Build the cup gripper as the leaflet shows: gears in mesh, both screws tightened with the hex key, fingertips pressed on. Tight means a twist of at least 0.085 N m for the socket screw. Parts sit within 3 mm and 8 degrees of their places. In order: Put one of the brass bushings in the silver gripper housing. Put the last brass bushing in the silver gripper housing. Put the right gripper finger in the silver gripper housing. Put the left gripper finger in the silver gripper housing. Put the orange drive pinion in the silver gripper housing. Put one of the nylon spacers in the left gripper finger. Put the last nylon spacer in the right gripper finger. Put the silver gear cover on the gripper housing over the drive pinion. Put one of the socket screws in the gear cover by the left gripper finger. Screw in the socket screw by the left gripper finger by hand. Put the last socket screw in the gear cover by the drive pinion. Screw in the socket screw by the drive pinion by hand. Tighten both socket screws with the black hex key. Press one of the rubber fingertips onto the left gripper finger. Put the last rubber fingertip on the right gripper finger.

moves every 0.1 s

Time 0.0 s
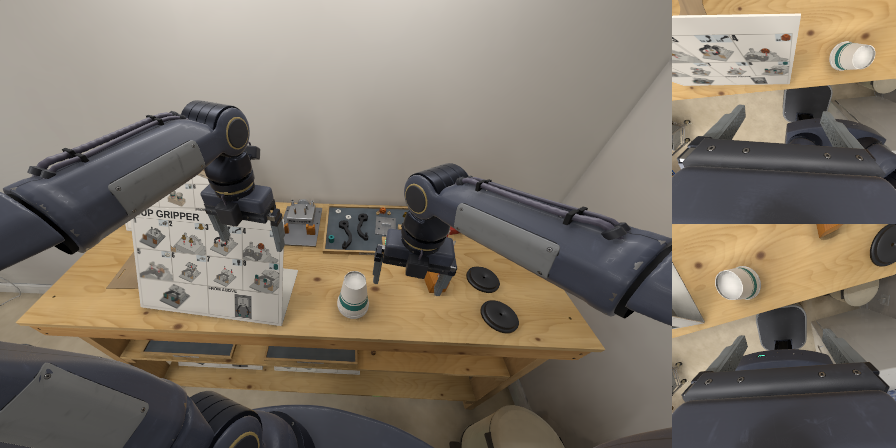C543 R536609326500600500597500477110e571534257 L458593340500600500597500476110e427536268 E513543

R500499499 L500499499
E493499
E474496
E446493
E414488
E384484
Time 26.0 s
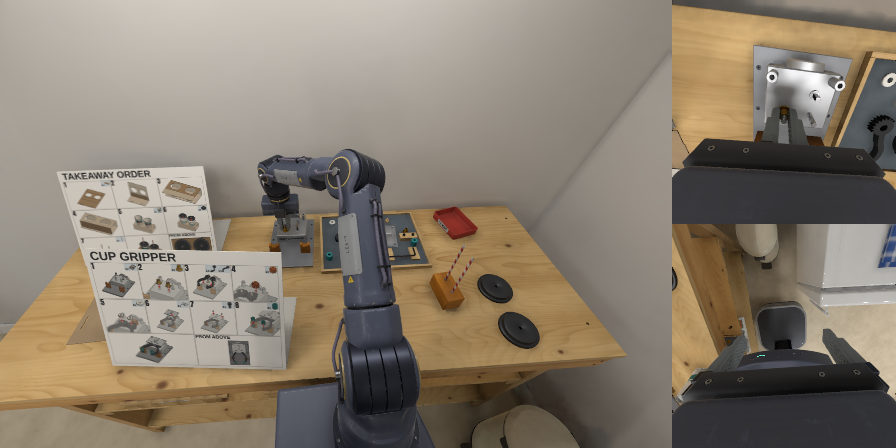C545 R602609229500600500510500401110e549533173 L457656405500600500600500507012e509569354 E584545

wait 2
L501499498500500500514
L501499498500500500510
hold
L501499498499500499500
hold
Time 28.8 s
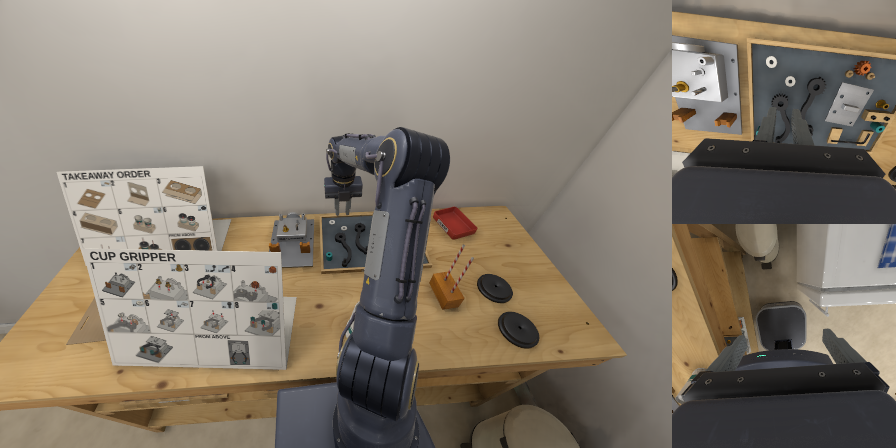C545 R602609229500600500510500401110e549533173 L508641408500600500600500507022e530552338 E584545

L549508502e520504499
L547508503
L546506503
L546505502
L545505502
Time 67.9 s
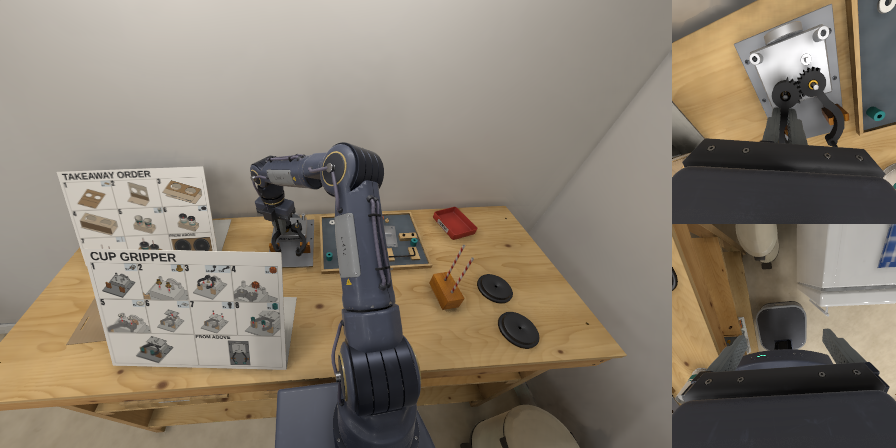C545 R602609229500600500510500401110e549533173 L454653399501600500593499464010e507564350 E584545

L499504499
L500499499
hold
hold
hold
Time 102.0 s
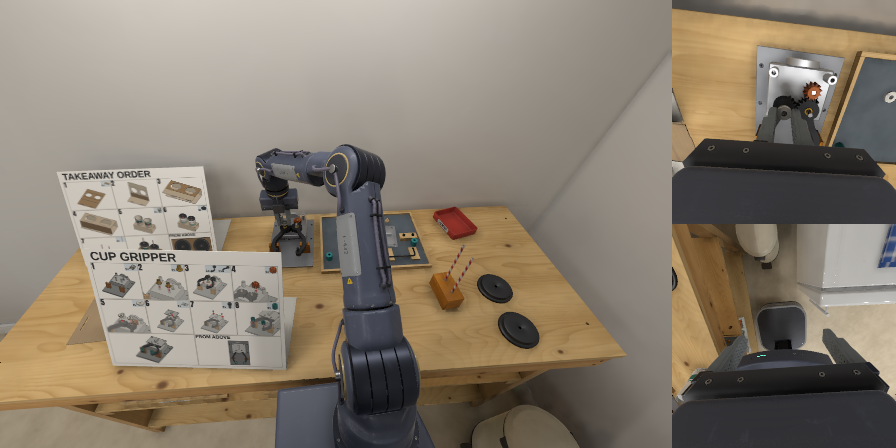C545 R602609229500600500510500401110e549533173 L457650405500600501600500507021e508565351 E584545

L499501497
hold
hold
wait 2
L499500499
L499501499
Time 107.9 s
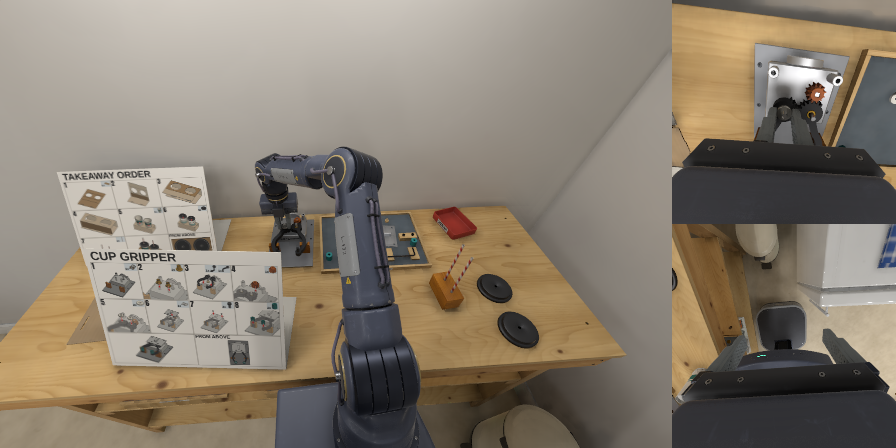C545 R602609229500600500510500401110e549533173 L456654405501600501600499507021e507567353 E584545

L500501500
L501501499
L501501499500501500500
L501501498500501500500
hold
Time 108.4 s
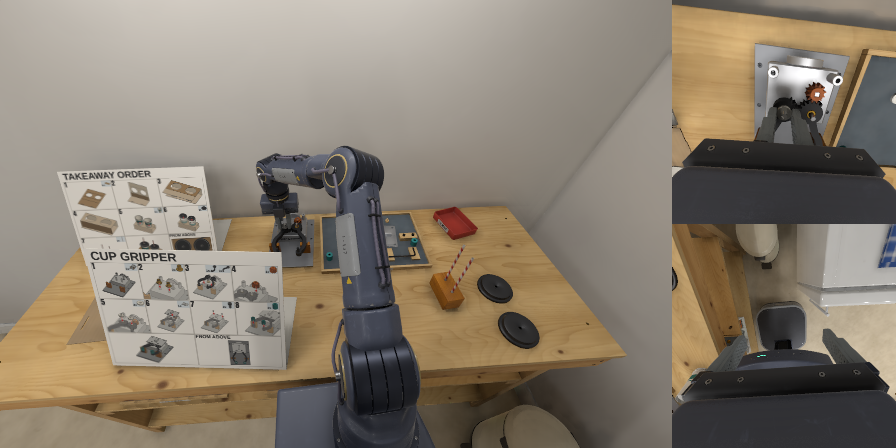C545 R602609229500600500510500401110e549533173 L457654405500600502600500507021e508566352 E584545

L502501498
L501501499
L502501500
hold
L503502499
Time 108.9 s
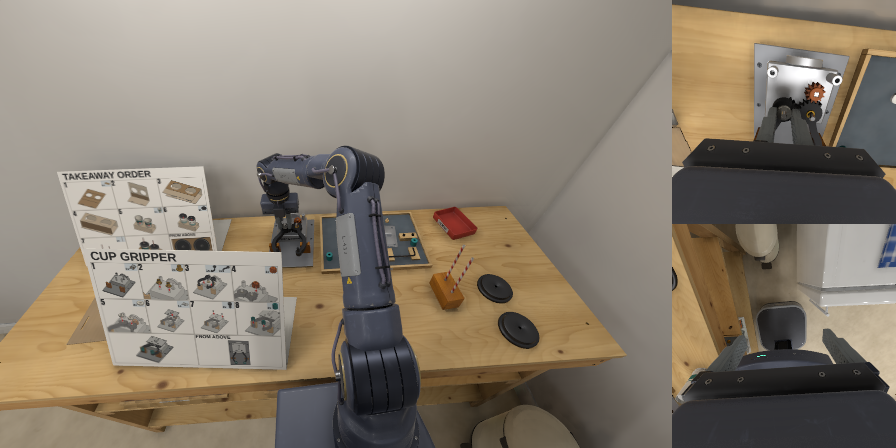C545 R602609229500600500510500401110e549533173 L457654405500600501600500507021e508566352 E584545

L503502500
L504502499
L505501499
L505502498
L506502498
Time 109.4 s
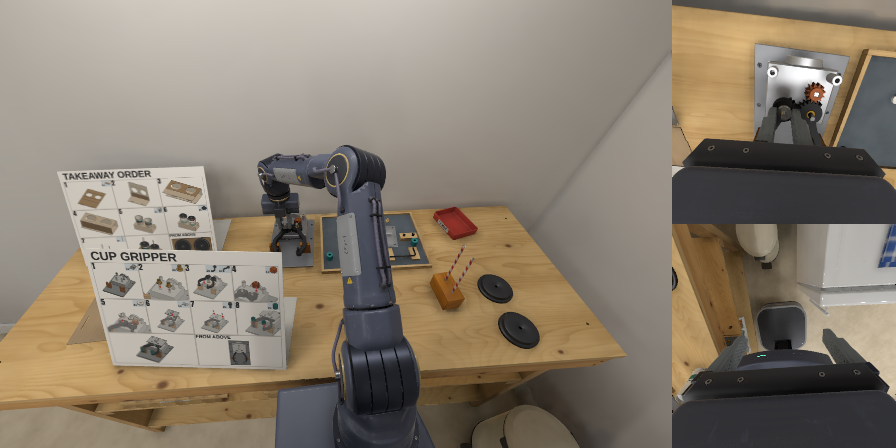C545 R602609229500600500510500401110e550533173 L457654405499600502600501507021e509566352 E584545

L500499499500500500500
hold
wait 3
L501499499500500500515
L501499499500500500509
hold
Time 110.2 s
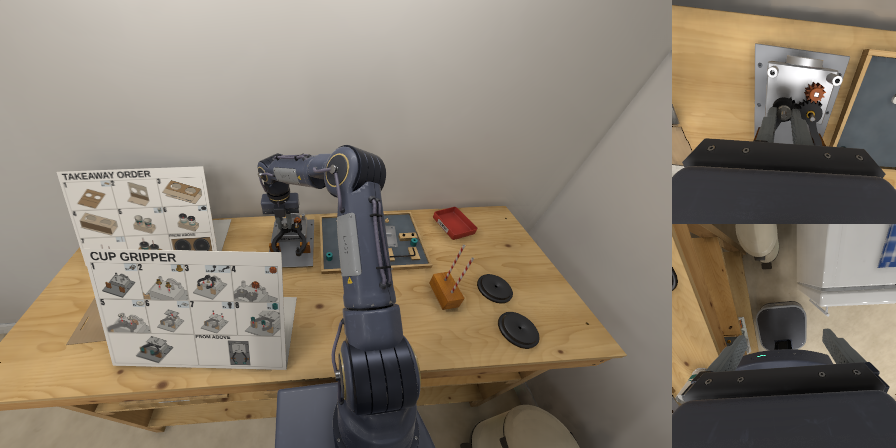C545 R602609229500600500510500401110e549533173 L457654404499600502600501507022e509566352 E584545

hold
hold
hold
hold
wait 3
L500496499
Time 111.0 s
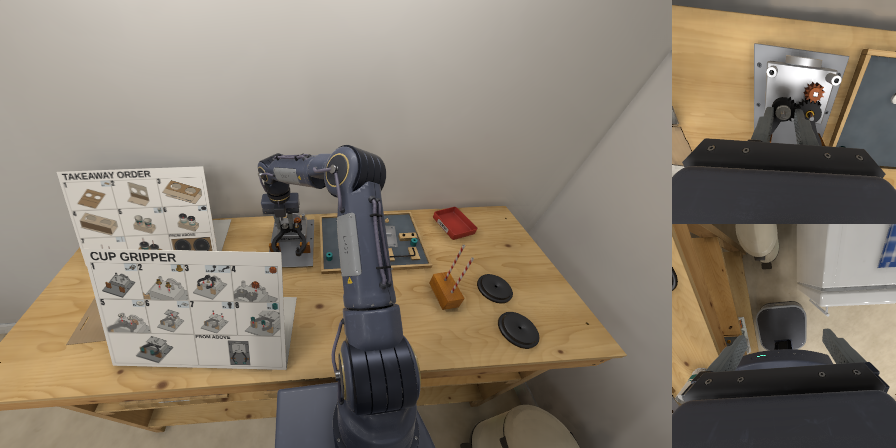C545 R602609229500600500510500401110e549533173 L457654405499600502600501507030e509566352 E584545

L500491499
L499481500
L501474501
L509475501
L520484501500500499500
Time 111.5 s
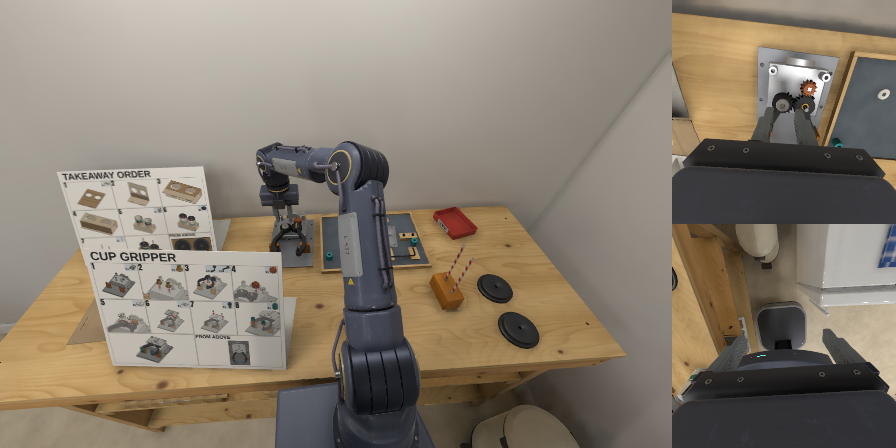C545 R602609229500600500510500401110e549533173 L458645405499600502600501507030e510562349 E584545

L531493503
L537500506
L540503507499500500500
L540503507
L540501507
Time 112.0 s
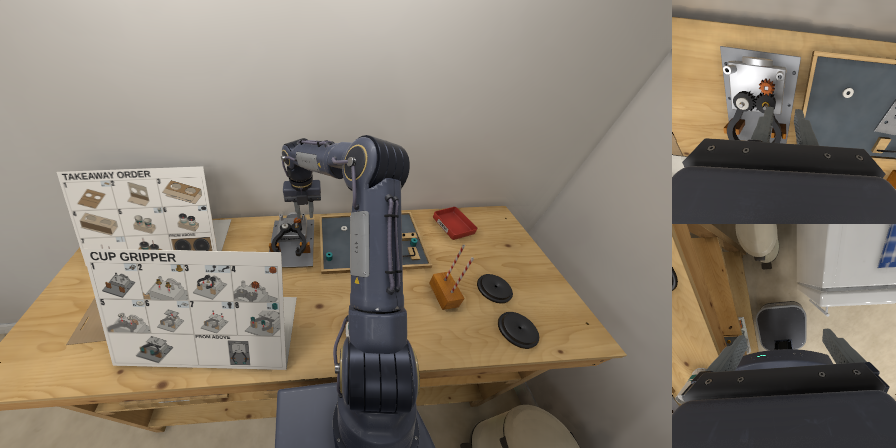C545 R602609229500600500510500401110e549533173 L477645408499600501600501507030e518558347 E584545

L540500507500500499500
L539503506
L536508506
L534514506
L533518506
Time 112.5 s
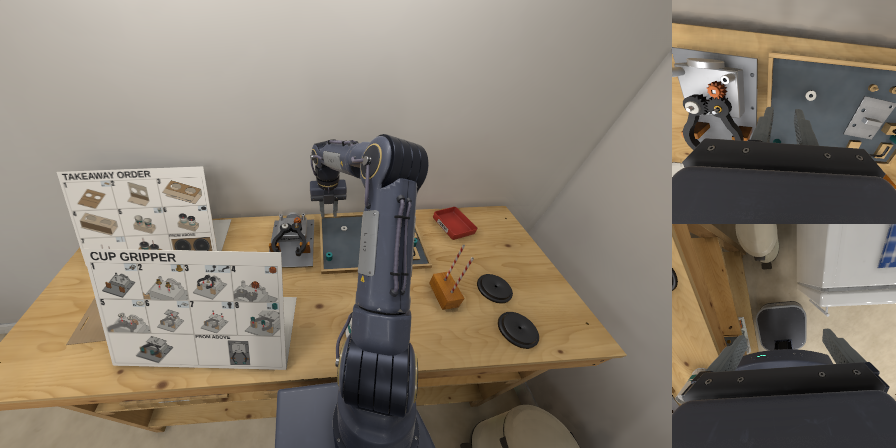C545 R602609229500600500510500401110e549533173 L496648412500600501600500507030e525558346 E584545

L532520506
L528521505
L519523502
L509524499
L502518499
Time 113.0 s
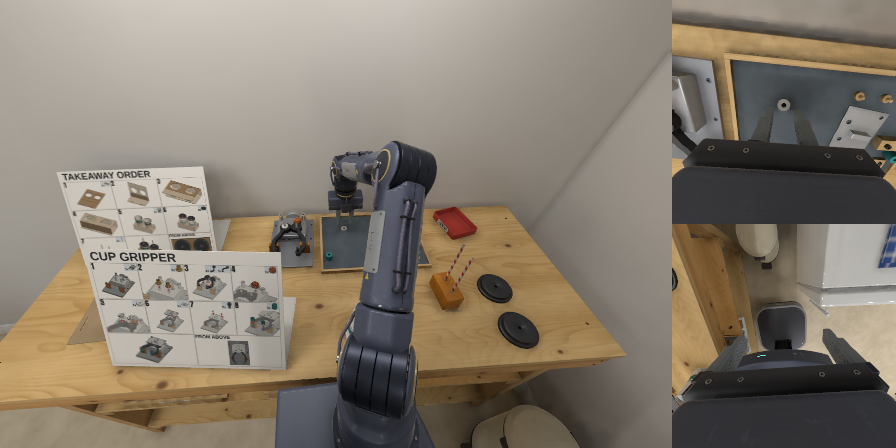C545 R602609229500600500510500401110e549533173 L508660414500600500600500507030e530563349 E584545

L500512499
L499505499
L499501499
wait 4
L499499499
hold
hold
L498500500
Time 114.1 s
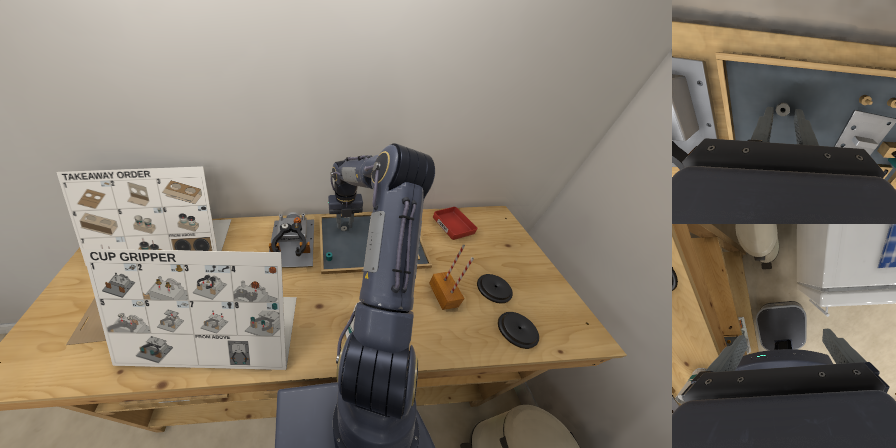C545 R602609229500600500510500401110e549533173 L508663414500600501600500507030e530564350 E584545

L498502500
L498504500
L498505499
L499504499
L499502498
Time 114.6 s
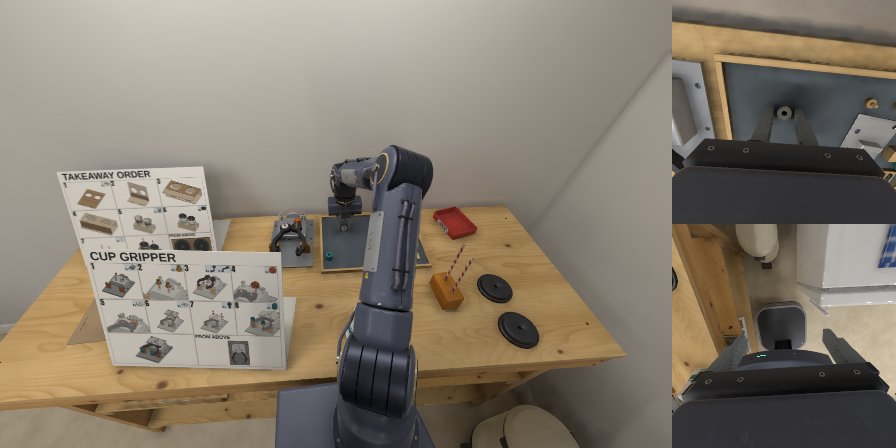C545 R602609229500600500510500401110e549533173 L508665415500600500600500507030e530566351 E584545

L499501498
L499501499
L499501499
L499501499
L499501499
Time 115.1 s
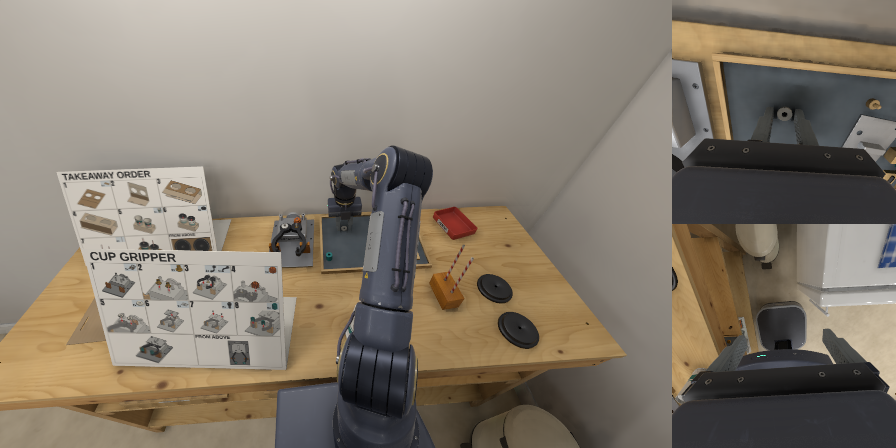C545 R602609229500600500510500401110e549533173 L507666414500600501600500507030e530566351 E584545

hold
L499500499
hold
hold
L499499499500500500470
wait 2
L500499499
hold
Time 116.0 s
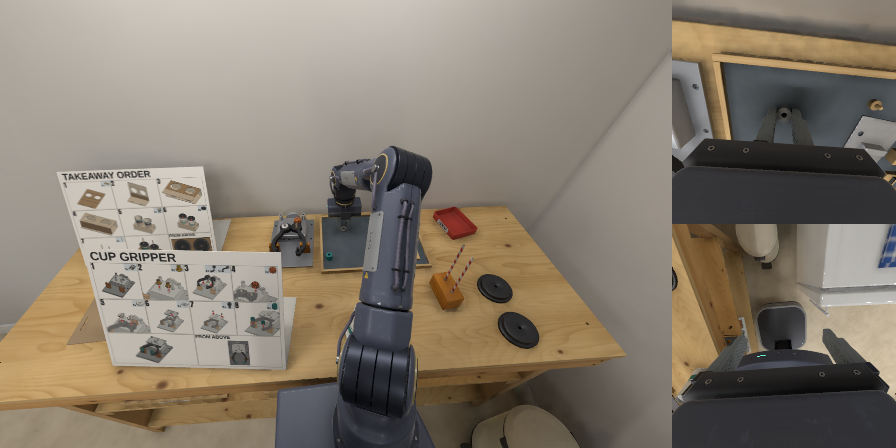C545 R602609229500600500510500401110e549533173 L507667414500600501600500507021e530566352 E584545

hold
hold
hold
L499495500
L499490500
L499481499
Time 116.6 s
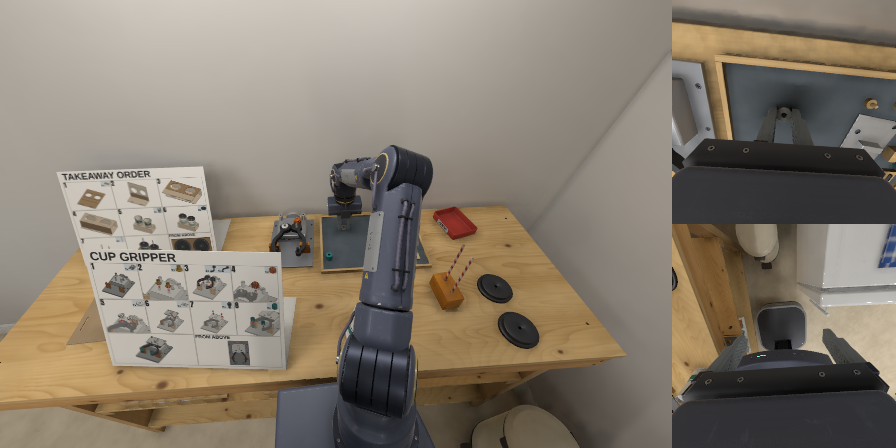C545 R602609229500600500510500401110e549533173 L507665415500600500600500507020e530566351 E584545

L499473499
L498465499
L496463500
L488468498
L480477496
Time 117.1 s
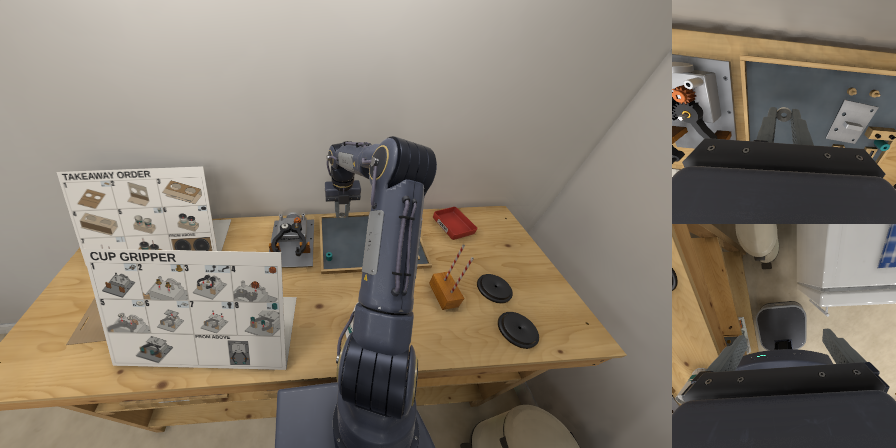C545 R602609229500600500510500401110e549533173 L504649414500600501600500507020e528559346 E584545

L470485492
L464490489
L461493488499499500500e489500501
L462494488
L462497489
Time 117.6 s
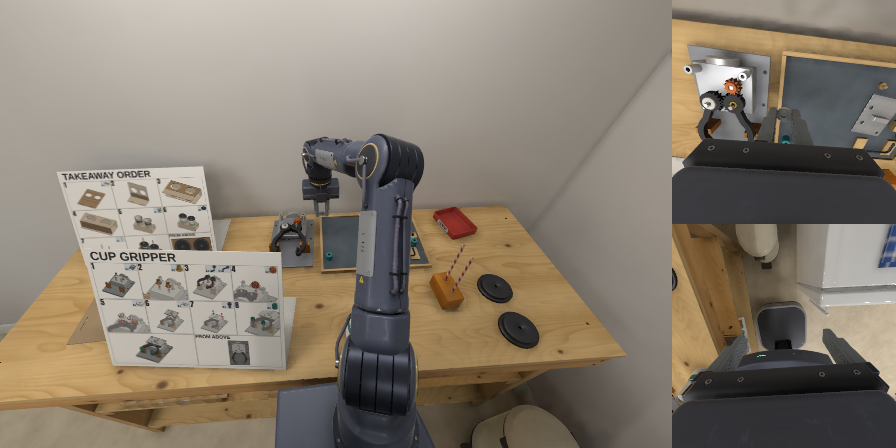C545 R602609229500600500510500401110e549533173 L487644409500600500600500508020e522557345 E584545

L463497489
L464499491
L465501492
L471508495
L477513498
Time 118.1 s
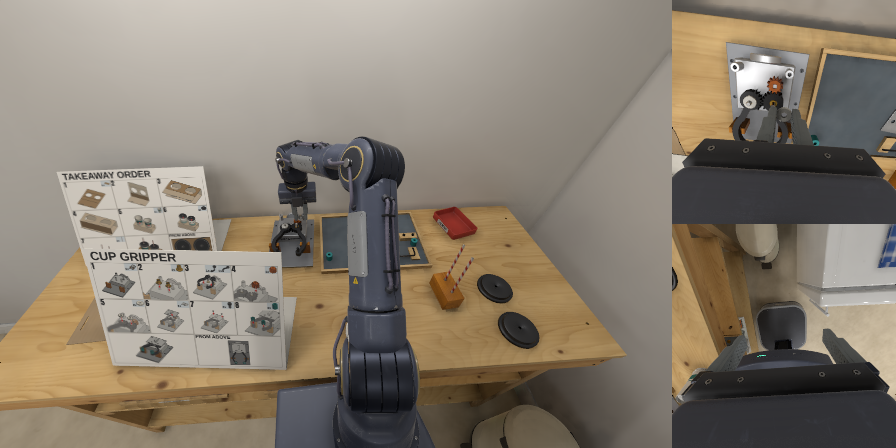C545 R602609229500600500510500401110e549533173 L470646406500600499600500508020e515560348 E584545

L485513499
L491507499
L497502499
L499500499
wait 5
L499500498
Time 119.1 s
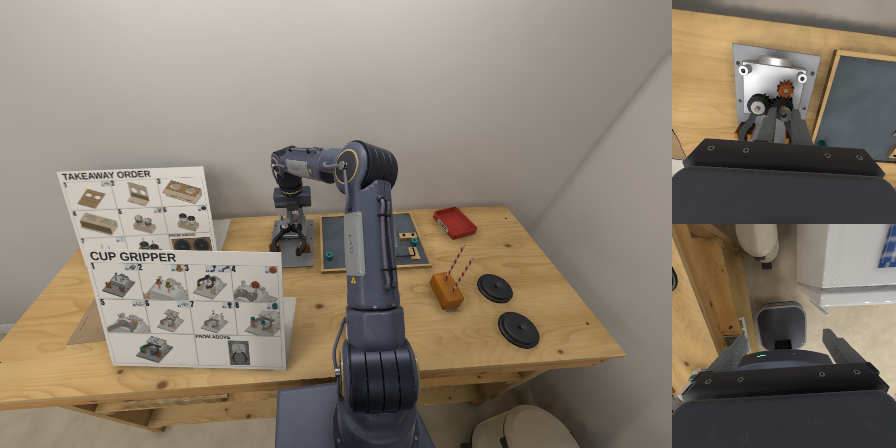C545 R602609229500600500510500401110e549533173 L467650406500600500600500508020e513563350 E584545

L499501498
L499502497
L499502497
L499502498
L500501499
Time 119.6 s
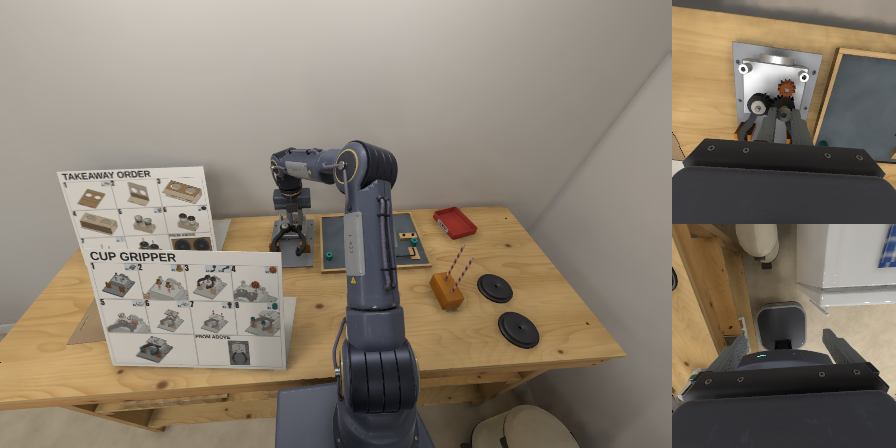C545 R602609229500600500510500401110e549533173 L466651406500600500600500508020e513563350 E584545

L500501499
L500501498
L500501498
L500501499
L500503499
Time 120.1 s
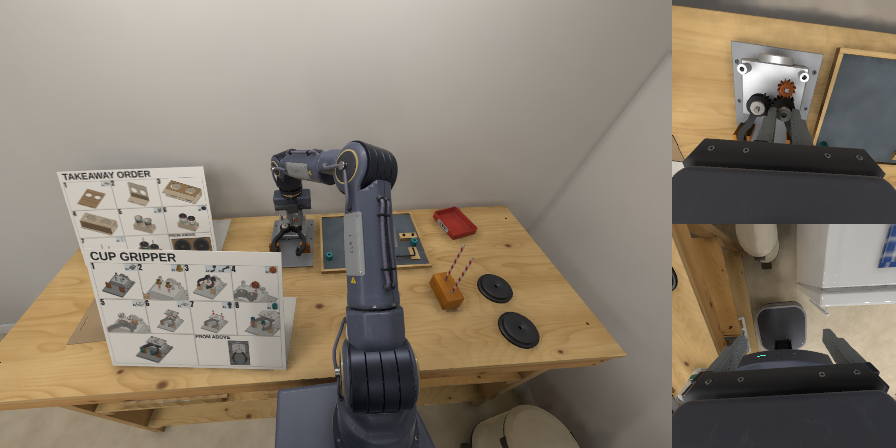C545 R602609229500600500510500401110e549533173 L467651405500600500600500508020e513563350 E584545

L500499499
hold
hold
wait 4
L499500499
L499501499
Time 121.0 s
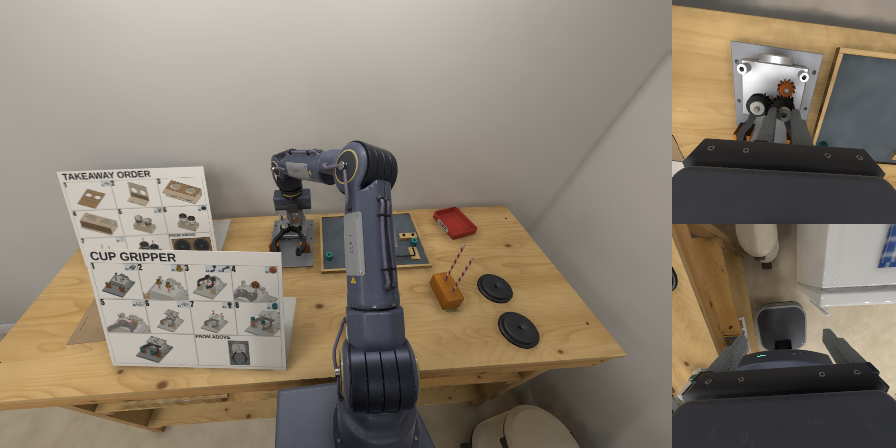C545 R602609229500600500510500401110e549533173 L467651406500600500600500508020e513563350 E584545

L499502499
L500502499
L500501499
L500501499
L499502499
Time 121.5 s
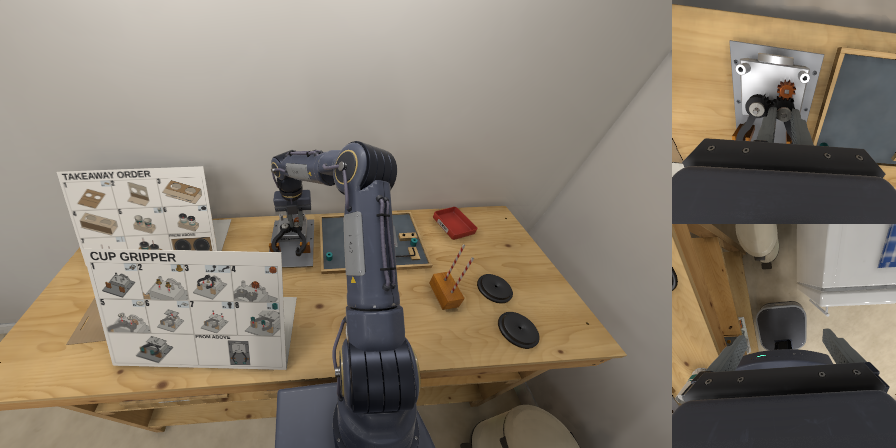C545 R602609229500600500510500401110e549533173 L467653406500600500600500508020e513563350 E584545

L499502499
L500502499
L500501499
L500502499
hold
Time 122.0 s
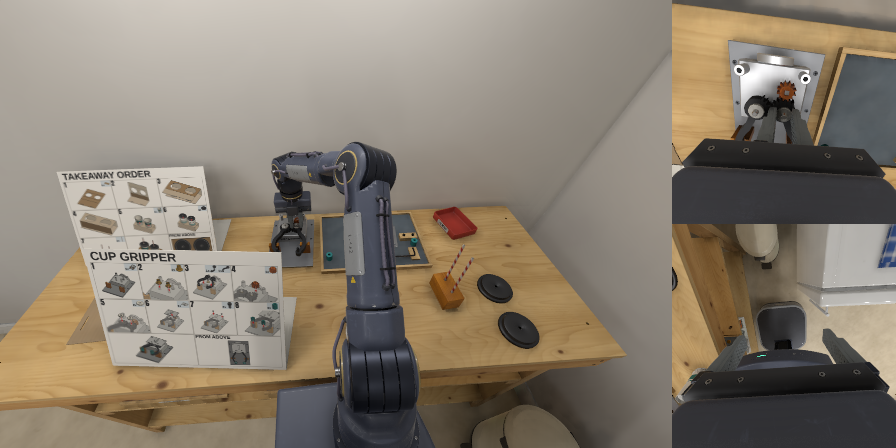C545 R602609229500600500510500401110e549533173 L467654406500600500600500508020e513564351 E584545

L500502498
hold
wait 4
L499502498
L499501498
L499501499
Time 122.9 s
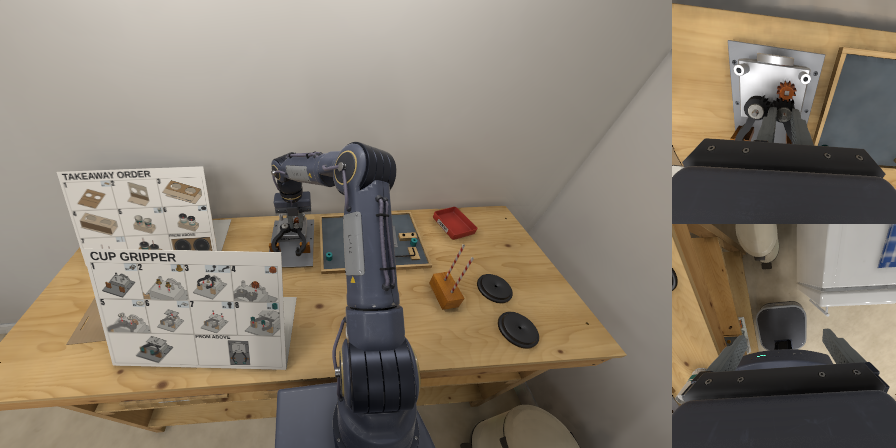C545 R602609229500600500510500401110e549533173 L467654406500600500600500508020e513564351 E584545

L500501500
L500502499
L501501499
L501501498
hold
L501502497
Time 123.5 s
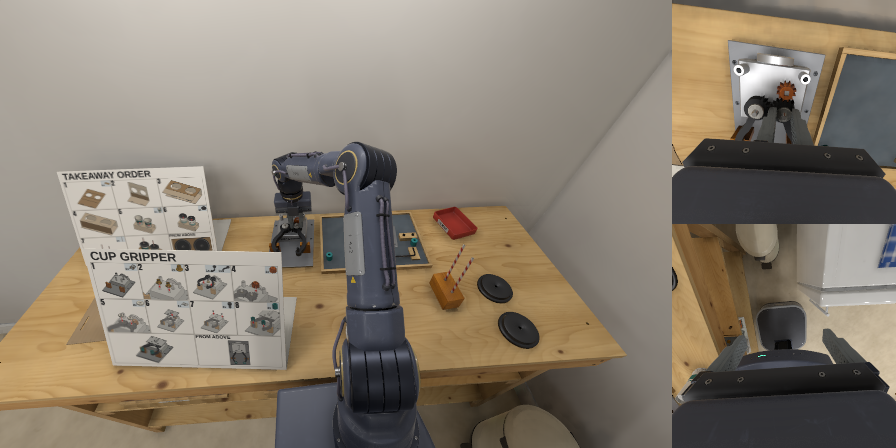C545 R602609229500600500510500401110e549533173 L467654406500600500600500508020e513564351 E584545

L501501496
hold
L500502496
L499502496
hold
L499502496
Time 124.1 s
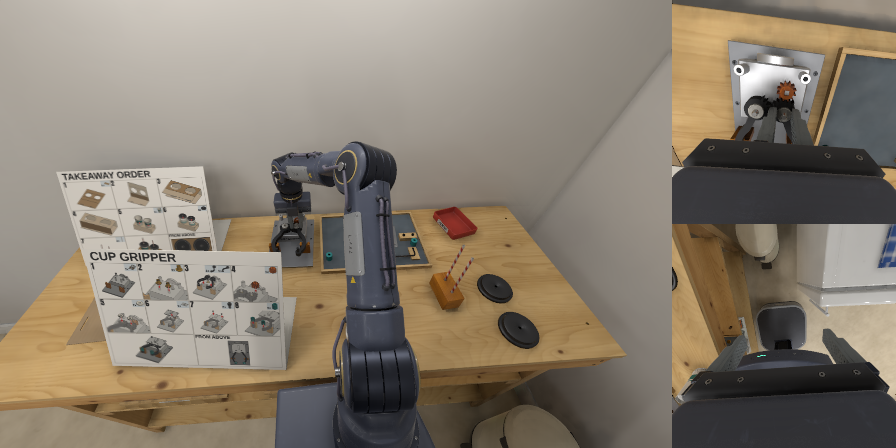C545 R602609229500600500510500401110e549533173 L467654405500600501600500507020e513563350 E584545

L498502496
L498502497
L498502498
hold
L498501499
L498502500
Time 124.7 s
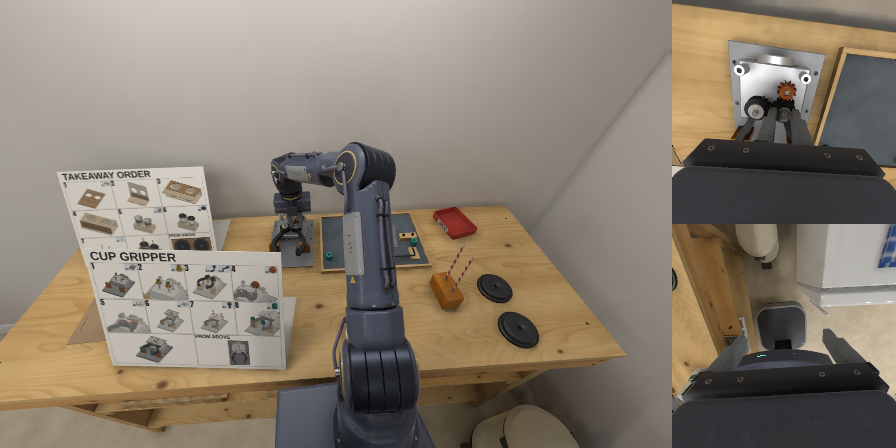C545 R602609229500600500510500401110e549533173 L466654406500600500600500508020e513564351 E584545

L499502500
L501501500
hold
hold
L502502499
L503501499
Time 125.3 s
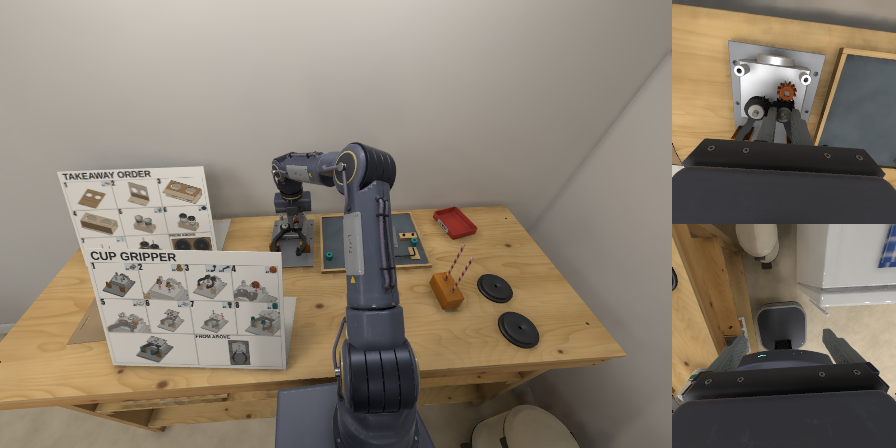C545 R602609229500600500510500401110e549533173 L467654406500600500600500508020e513564351 E584545

L503501498
L503501497
hold
L503502496
hold
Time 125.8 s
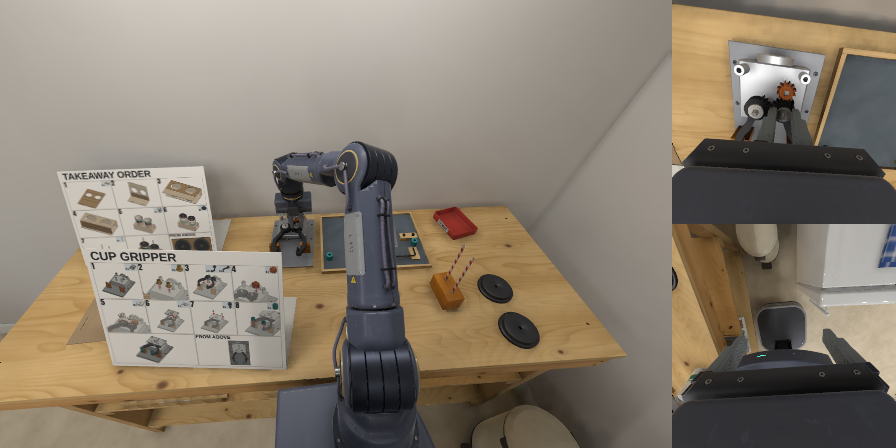C545 R602609229500600500510500401110e549533173 L467654405499600500600501508020e514563350 E584545

L502502495
L501502496
hold
L500502498
L500502499
